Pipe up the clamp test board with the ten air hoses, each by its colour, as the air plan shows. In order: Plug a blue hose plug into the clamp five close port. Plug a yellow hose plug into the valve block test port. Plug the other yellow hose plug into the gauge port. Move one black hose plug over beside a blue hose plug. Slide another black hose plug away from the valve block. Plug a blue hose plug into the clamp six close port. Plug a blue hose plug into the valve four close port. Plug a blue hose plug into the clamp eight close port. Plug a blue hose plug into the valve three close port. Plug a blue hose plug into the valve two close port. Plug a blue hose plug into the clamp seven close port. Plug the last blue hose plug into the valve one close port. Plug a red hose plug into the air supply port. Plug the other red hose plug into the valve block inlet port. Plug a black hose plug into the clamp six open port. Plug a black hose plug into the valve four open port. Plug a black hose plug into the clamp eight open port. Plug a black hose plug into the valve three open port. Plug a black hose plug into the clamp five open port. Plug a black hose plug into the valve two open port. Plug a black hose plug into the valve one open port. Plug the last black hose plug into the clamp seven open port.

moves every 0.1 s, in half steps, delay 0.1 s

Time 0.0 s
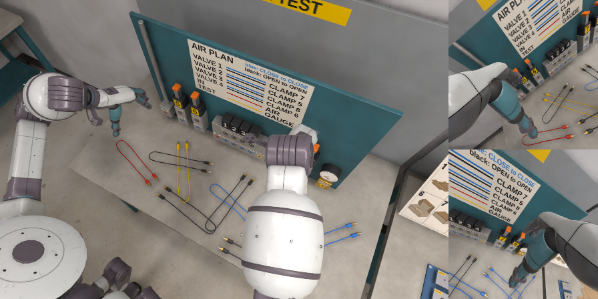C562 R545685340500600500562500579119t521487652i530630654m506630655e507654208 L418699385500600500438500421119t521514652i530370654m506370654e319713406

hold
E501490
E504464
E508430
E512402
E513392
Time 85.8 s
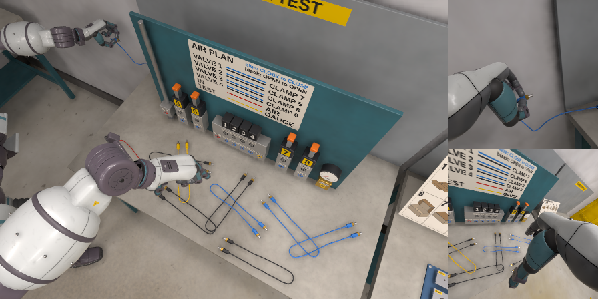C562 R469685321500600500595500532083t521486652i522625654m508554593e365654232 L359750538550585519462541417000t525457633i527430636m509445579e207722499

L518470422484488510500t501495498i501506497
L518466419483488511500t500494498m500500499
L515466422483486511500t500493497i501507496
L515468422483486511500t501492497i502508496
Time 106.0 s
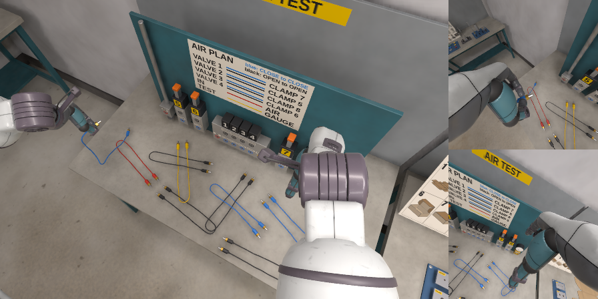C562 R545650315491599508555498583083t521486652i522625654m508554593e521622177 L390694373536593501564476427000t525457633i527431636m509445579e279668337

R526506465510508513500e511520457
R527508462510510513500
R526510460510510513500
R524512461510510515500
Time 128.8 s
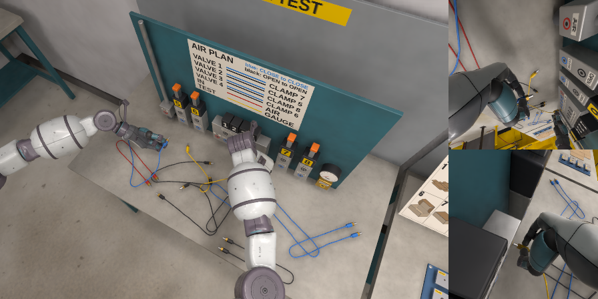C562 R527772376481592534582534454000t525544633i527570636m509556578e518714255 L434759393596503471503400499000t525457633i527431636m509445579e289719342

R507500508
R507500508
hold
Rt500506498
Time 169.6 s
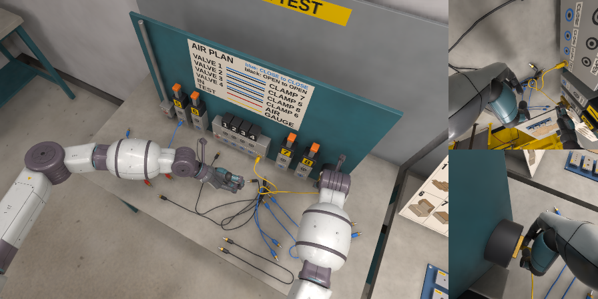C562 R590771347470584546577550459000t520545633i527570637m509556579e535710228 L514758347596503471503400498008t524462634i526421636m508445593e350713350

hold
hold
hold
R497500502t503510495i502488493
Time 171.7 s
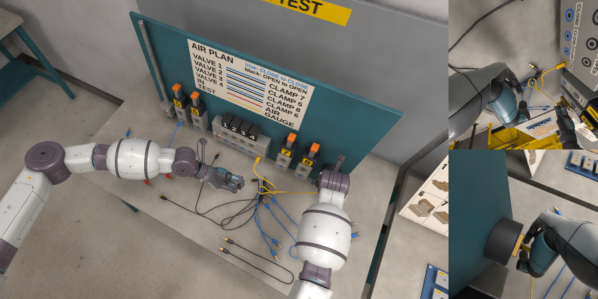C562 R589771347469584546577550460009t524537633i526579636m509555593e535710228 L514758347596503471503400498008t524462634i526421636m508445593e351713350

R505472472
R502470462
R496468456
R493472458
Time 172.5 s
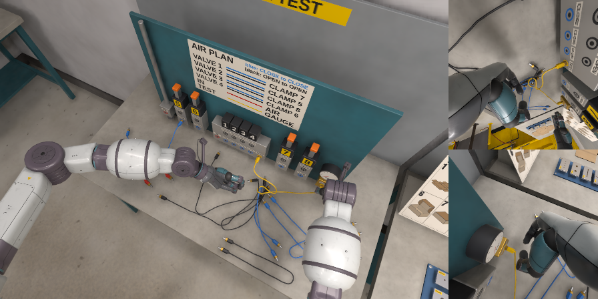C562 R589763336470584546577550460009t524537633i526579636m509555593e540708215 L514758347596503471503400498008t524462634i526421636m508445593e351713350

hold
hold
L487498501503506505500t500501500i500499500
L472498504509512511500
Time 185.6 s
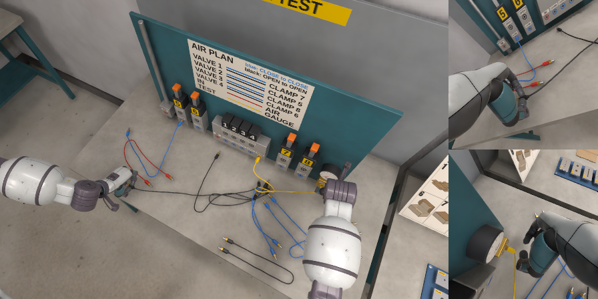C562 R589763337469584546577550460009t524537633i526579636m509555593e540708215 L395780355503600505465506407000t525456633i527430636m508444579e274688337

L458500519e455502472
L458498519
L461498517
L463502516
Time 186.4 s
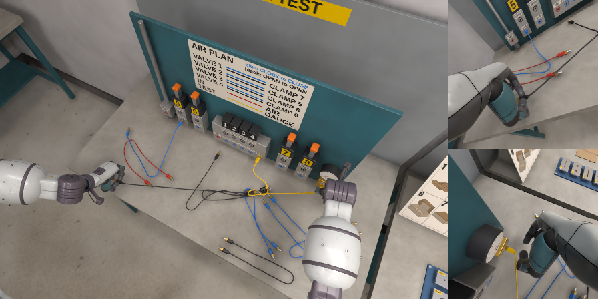C562 R589763337469584546577550460009t524537633i526579636m509555593e540707216 L381780361503600505465506407000t525456633i528430636m508444579e260690328

hold
hold
hold
L497500499
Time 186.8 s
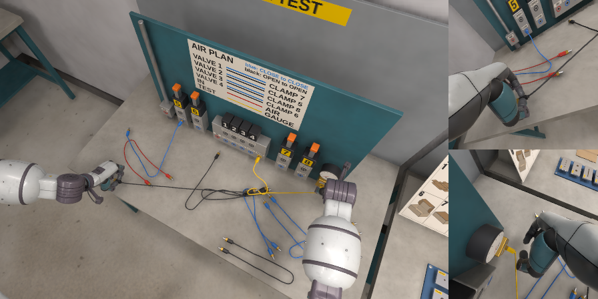C562 R589763337469584546577550460009t524537633i526579636m509555593e540707216 L381780361503600505465506407000t525456633i528430635m508444579e260691328

hold
hold
hold
hold
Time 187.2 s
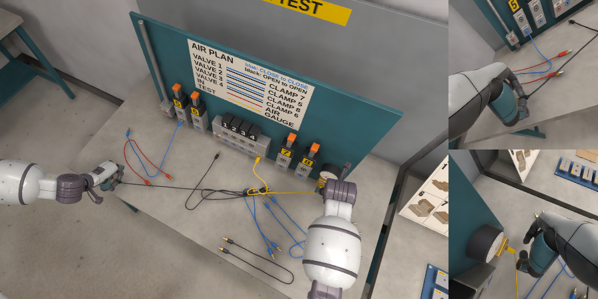C562 R589763337469584546577550460009t524537633i526579636m509555593e540707216 L381780361503600505465506407000t525456633i528430635m508444579e259691327

hold
hold
hold
hold
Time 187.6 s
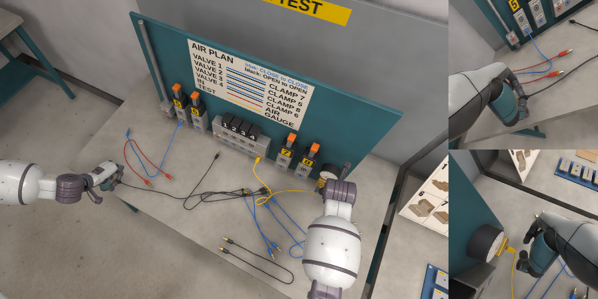C562 R589763337470584546577550460009t524537633i526579636m509555593e540707216 L381780361503600505465506407000t525456633i528430635m508444579e259691327

L488500502
L478500505
L472500507
L473500506
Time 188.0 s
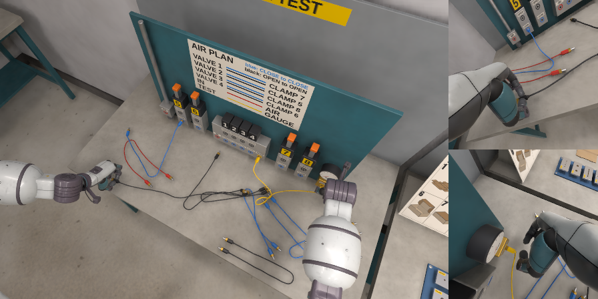C562 R589763337469584546577550460009t524537633i526579636m509555593e540707216 L377780362503600505465506407000t525456633i528430635m508444579e256692325

L472500504
L476500502
L485500502
hold
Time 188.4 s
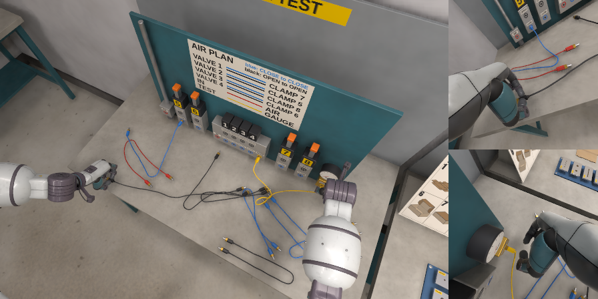C562 R589763337469584546577550460009t524537633i526579636m509555593e540707216 L373780363503600505465506407000t525456633i528430635m508444579e251693321

hold
hold
hold
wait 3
L486498496500498500500
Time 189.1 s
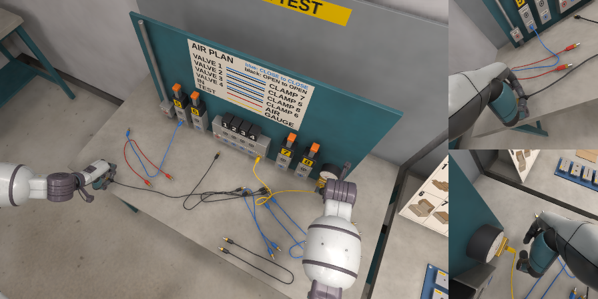C562 R589763337470584546577550460009t524537633i526579636m509555593e540707216 L373780363503600505465506407000t525456633i528430635m508444579e251693321

L472496490500496500500
L454496482500492500500
L444498478500490500500
L439498477500490500500
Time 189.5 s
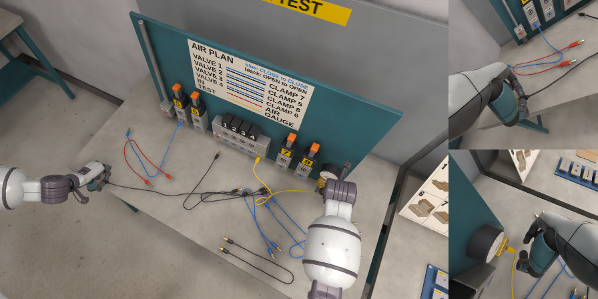C562 R589763337469583546577550460009t524537633i526579636m509555593e540707216 L365780360503600505469506405000t525456633i528430635m508444579e244694314

L438498479500490500500
L437498478500490500500
L436498476500488500500
L437498473500488500500
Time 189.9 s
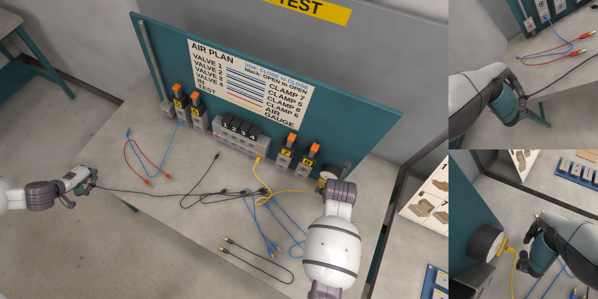C562 R589763337469583546577550460009t524537633i526579636m509555593e540707216 L352779355502600506476506403000t525456633i528430635m508444579e234697301

L440498474500490500500
L440498474501490502500
L439498472499490503500e460516424
L437498473498490501500
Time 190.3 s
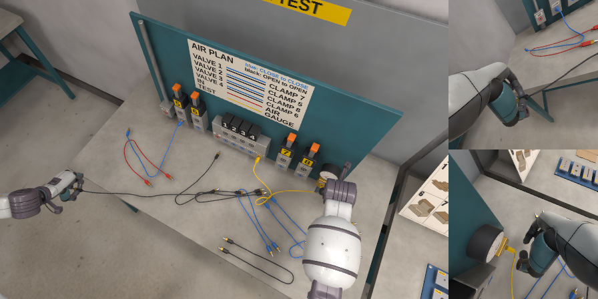C562 R589763337469583546577550460009t524537633i526579636m509555593e540707216 L339779350502600506484506402000t525456633i528430635m508444579e226699286

L436496480500490500500
L447498486500490500500
L469500494
hold
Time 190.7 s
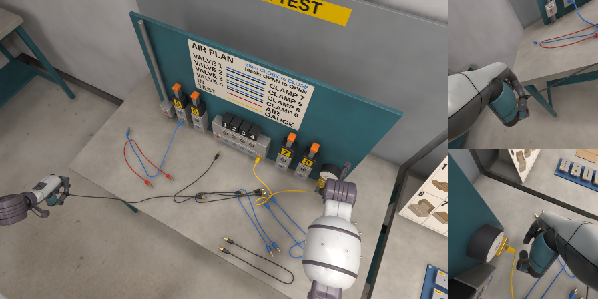C562 R589762336470583546577550460009t524537633i526579636m509555593e540707216 L329778346502600506490506401000t525456633i528430635m508444579e220701273

L501500502498500501500
hold
hold
L490500508
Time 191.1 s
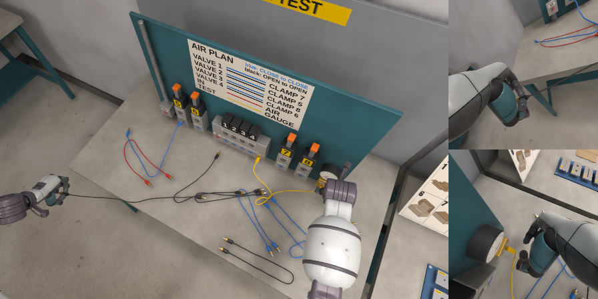C562 R589763337469584546577550460009t524537633i526579636m509555593e540707216 L329778347501600505490506401000t525456633i528430635m508444579e220701273

L483500519500502500500e495506482
Re499498503 L473502529500504500500
L468504534e492504477
L459512534500504500500
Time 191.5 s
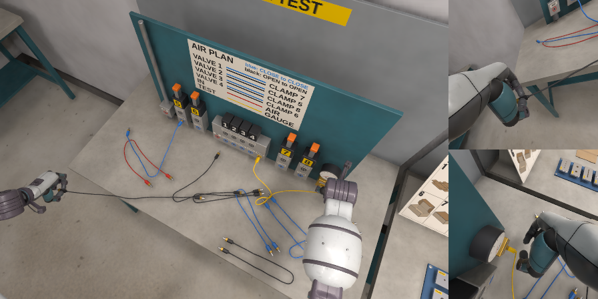C562 R589763336469584545577550460009t524537633i526579636m509555593e540707216 L324779351501600505488505401000t525456633i528430635m508444579e219703269

L463500537
L460502536500504500500
L460504536
L460504536500504500500e496504484
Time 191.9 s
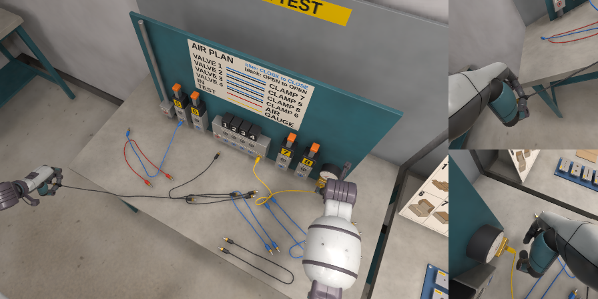C562 R589763337470584546577550460009t524537633i526579636m509555593e540707216 L316780359501600505485505401000t525456633i528430635m508444579e218701266

Re501498502 L465502536
L464502538502504499500e498502492
Re498492501 L467500539
L466508533500502500500e500504496
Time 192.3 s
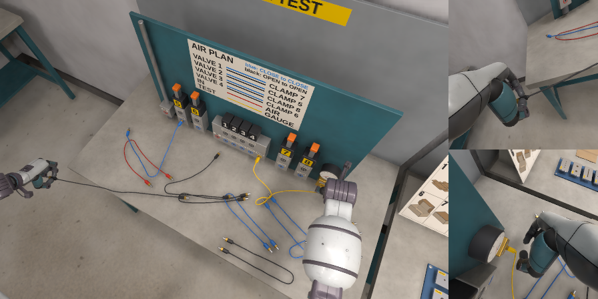C562 R589764336469584545577550460009t524537633i526579636m509555593e540708216 L309781366502600505483505402000t525456633i528430635m508444579e218701264

L472500532502502499500
L477506520500502500500
L484500513
L492498507
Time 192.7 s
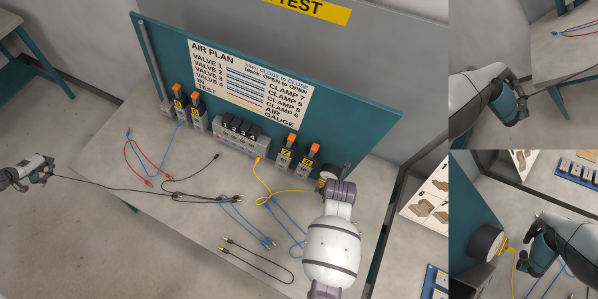C562 R589763337470584546577550460009t524537633i526579636m509555593e540707216 L304781371502600506481506402000t525456633i528430635m508444579e218701264

hold
hold
L500500500
hold
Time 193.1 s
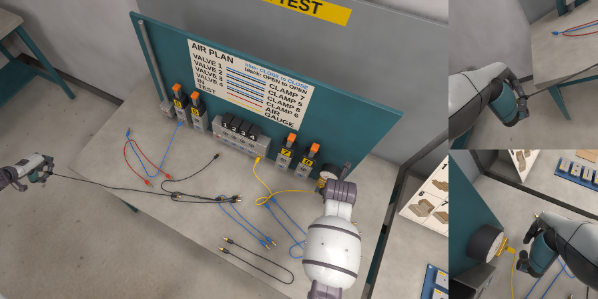C562 R589763337470584546577550460009t524537633i526579636m509555593e540707216 L304781372502600506481506402000t525456633i528430635m508444579e218701264

hold
L491500491500504500500
L483500482500506500500
L471500473500508500500
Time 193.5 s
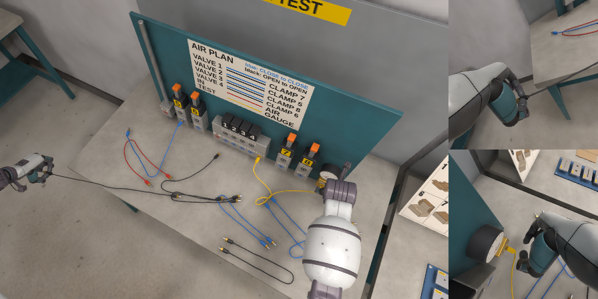C562 R589763337469584546577550460009t524537633i526579636m509555593e540707216 L302781370502600506479506402000t525456633i528430635m508444579e217701261

L468498467500510500500e489500447
L464500468500512500500
L464500468500512500500
L462500469500510500500
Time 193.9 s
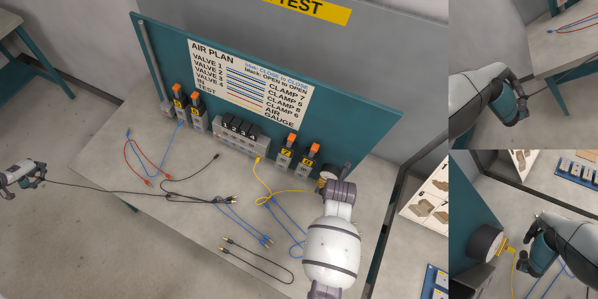C562 R589763337470583546577550460009t524537633i526579636m509555593e540707216 L295781364502600506472506404000t525456633i528430635m508444579e215700250

L461500467500510500500e493488447
Re499498503 L462498469500510500500
L465498469499512498500
L464504468497512499500
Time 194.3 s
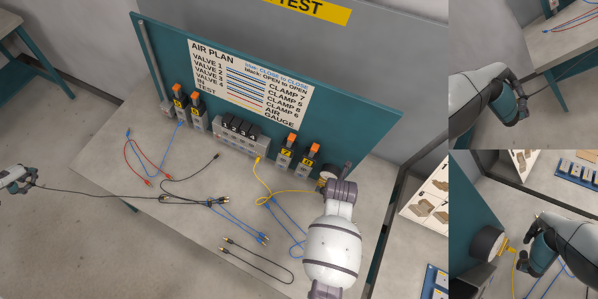C562 R589763336469584545577550460009t524537633i526579636m509555593e540707216 L288781357502600506465506407000t525456633i528430635m508444579e214698239

L466496471500510500500
L469500469500510500500
L476500472499508498500
L482500480499506498500
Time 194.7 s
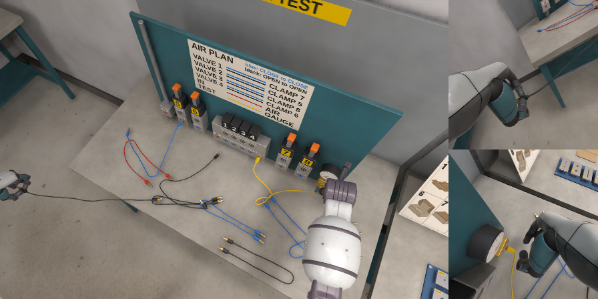C562 R589763337469583546577550460009t524537633i526579636m509555593e540707216 L282780351503600506458506409000t525456633i528430635m508444579e213692231

L486502487500504500500
L492502493
L496500497498502501500
hold
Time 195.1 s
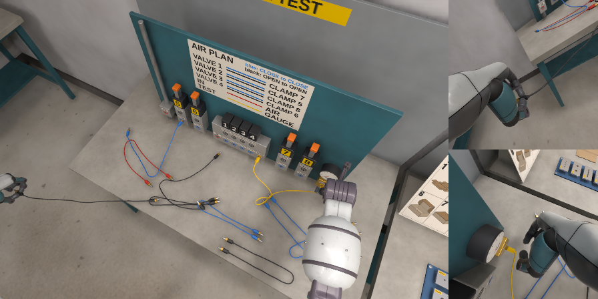C562 R589763337469584546577550460009t524537633i526579636m509555593e540707216 L280781349503600505456506410000t525456633i528430635m508444579e213690229

hold
hold
hold
hold
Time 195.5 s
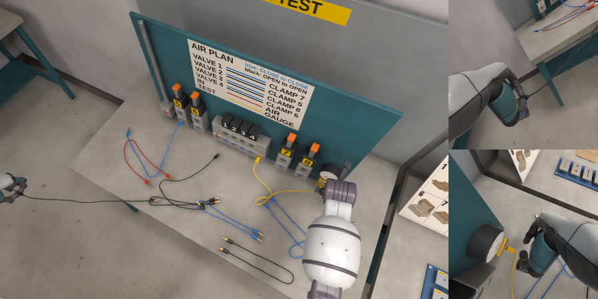C562 R589763337470584546577550460009t524537633i526579636m509555593e540707216 L280780349503600505456506410000t525456633i528430635m508444579e213690230

L504488516500502500500e501506511
L508474535500504500500
L513462552500508500500
L520452565500510500500e500502557
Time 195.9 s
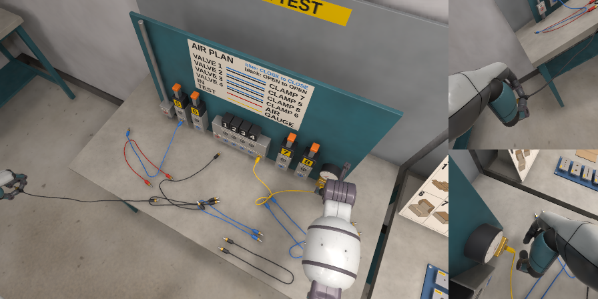C562 R589763337470583546577550460009t524537633i526579636m509555593e540708215 L281776355503600505454506412000t525456633i528430635m508444579e214690234

L524456569500510500500
L528456571500510500500
L532458569500510500500e509510573
L539456570500510500500
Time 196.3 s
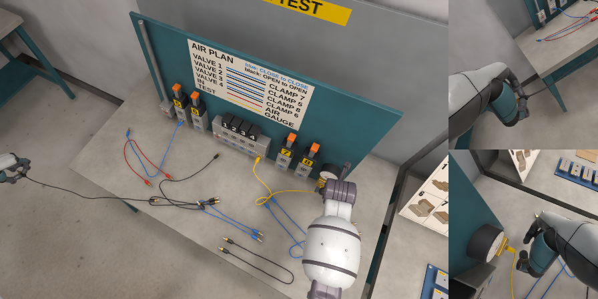C562 R589763337470584546577550460009t524537633i526579636m509555593e540708216 L287767369504600504447506415000t525456633i528430635m508444579e214691249

L544462567502510499500
L548466565502512499500
L551474563500510500500
L556474563500510500500i501508496
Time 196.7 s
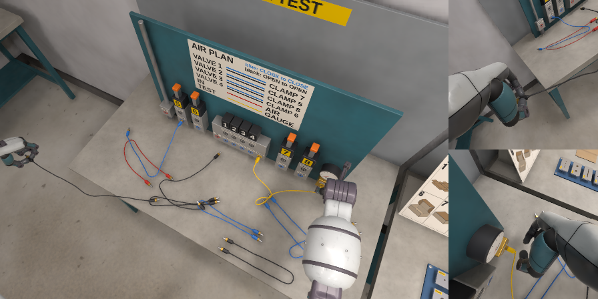C562 R589763337470584546577550460009t524537633i526579636m509555593e540709216 L296760382504600504441506420000t525456633i528430635m508444579e218693265

L559476561501510502500
L560474558503510501500
L562478557502508499500
L563482559502508499500
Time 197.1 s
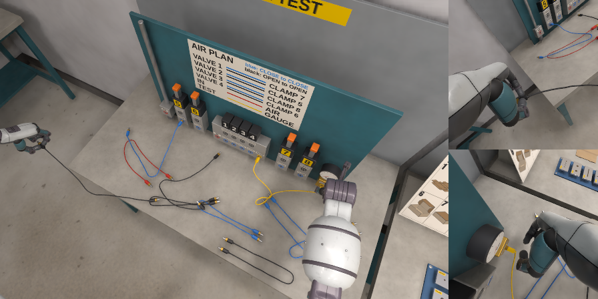C562 R589763337470584546577550460009t524537633i526579636m509555593e540709216 L308755395504600504436506424000t525456633i527430635m508444579e223694281

L563486559500510500500
L563492556500510500500
L567504543502508499500
L571518525503506501500
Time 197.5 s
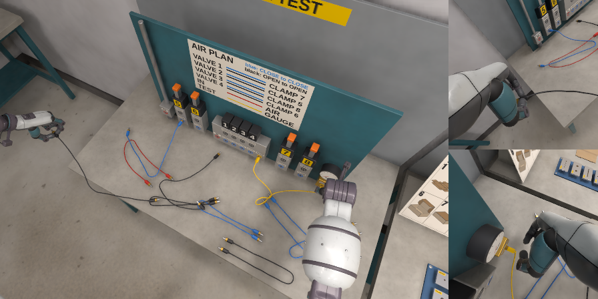C562 R589763337470584546577550460009t524537633i526579636m509555593e540709216 L322754406505600503431506428000t525456633i527430635m508444579e231695296

L574532505501506502500e530500545
L573540496500506500500
L575546495502506499500
L573552496
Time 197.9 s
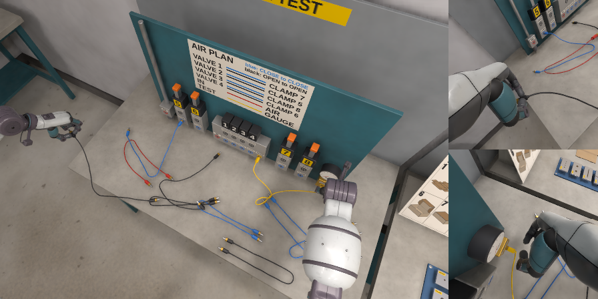C562 R589763337470584546577550460009t524537633i526579636m509555593e540708216 L337761406505600503428506431000t525456633i527430635m508444579e237696305

L573550503502504499500e536506544
Re501500502 L571550509500504500500
L569552517e544508551
L564558524
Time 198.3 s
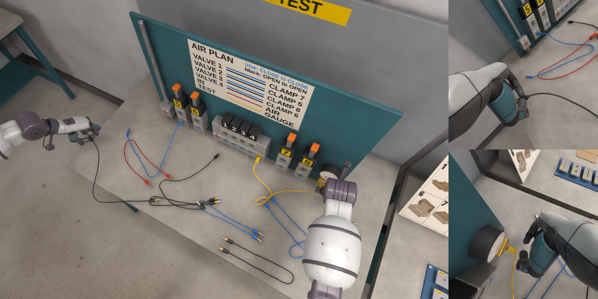C562 R589764336469584545577550460009t524537633i526579636m509555593e540708216 L351773407504600503426505433000t525456633i527430635m508444579e246699315

L560548533
L550558529
L539558529502500499500
L527556524
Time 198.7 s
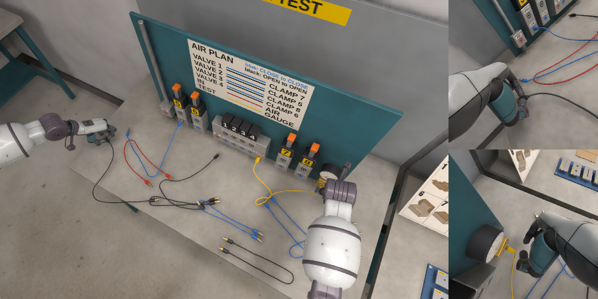C562 R589763337470584546577550460009t524537633i526579636m509555593e540708216 L362783414505600503426505433000t525456633i527430635m508444579e255702324

L515548515
L506536506
L502518499
hold
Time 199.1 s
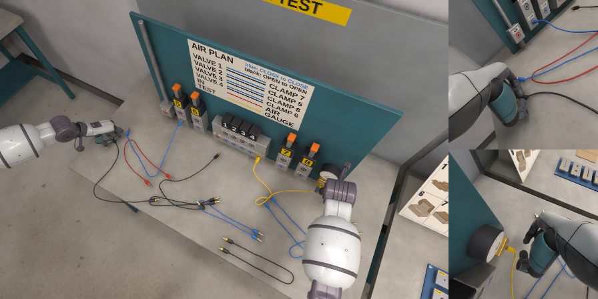C562 R589762336470583546577550460009t524537633i526579636m509555593e540708216 L364789416505600504426507433000t524457632i527430635m508444579e258705326

hold
L499514498
Lt502494498i501506498
Lt500498499i500502499
Lt500501500i500499500
hold
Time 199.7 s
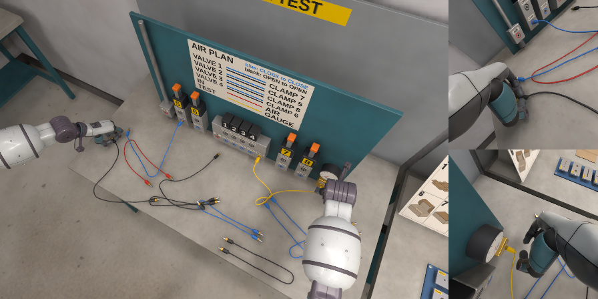C562 R589763336470583546577550460009t524537633i526579636m509555593e540708216 L364789416506600504426507433000t524457632i527430635m508444579e258705326

Lt500501501i500499501
Lt501501501i500499501
Lt500503501i499497501
Lt501507501i499491500m500501504
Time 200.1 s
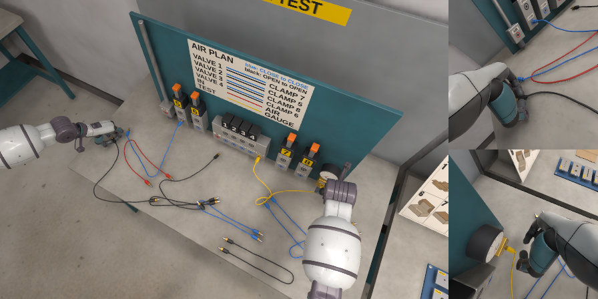C562 R589763336470583546577550460009t524537633i526579636m509555593e540708216 L364789416505600504426507433002t524459632i527428635m508444579e258705326

Lt501508502i499490501m500500507
Lt501508502i499490501m500500507
Lt501507503i499494501m500500507
Lt500503502i499498501m500501508
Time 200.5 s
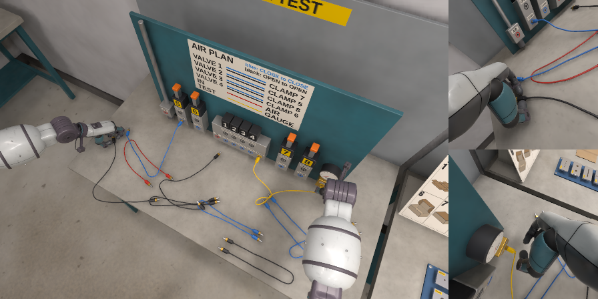C562 R589763336470584546577550460009t524537633i526579636m509555593e540708216 L364790416505600504426506433012t524464632i526419635m508444586e259705326

Lt500499500i500504499m500501504
L497510499t500495499i501508498m500501498
Lt501493498i502509497e501494502
Li501507498m500500496
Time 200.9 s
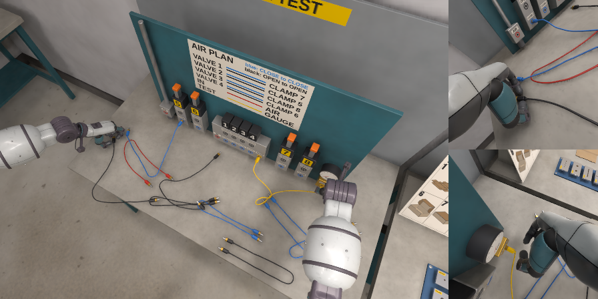C562 R589763336470583546577550460009t524537633i526579636m509555593e540708216 L364790416505600504426506433007t524462631i527423634m508446589e259704326

Lt500497500i500503499m500500496
Lt500501502i500500501m500500496
L497504499i500499501m500500496
L499492498m500500497
